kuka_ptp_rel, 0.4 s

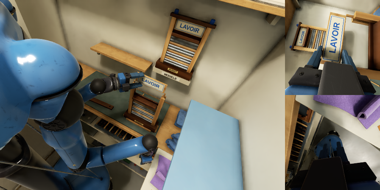R joints 35 -8 118 0 -110 0, 320 -386 901, 0 0 -100, -58 -82 0, 26. L joints -52 7 126 -38 -50 -63, 492 -140 1248, 92 -40 0, 0 0 -100, 59. Torso joints 751. Base. Camera 39 -481 1696, 59 40 -70, 67 -73 15

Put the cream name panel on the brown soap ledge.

R: PTP_REL {A1 0.06, A2 0.04, A3 -0.08, A4 0.02, A5 0.02, A6 -0.05}
L: PTP_REL {A1 0.03, A2 -2.69, A3 -2.40, A4 -2.79, A5 3.75, A6 4.90}
L: GRIP(49.2)
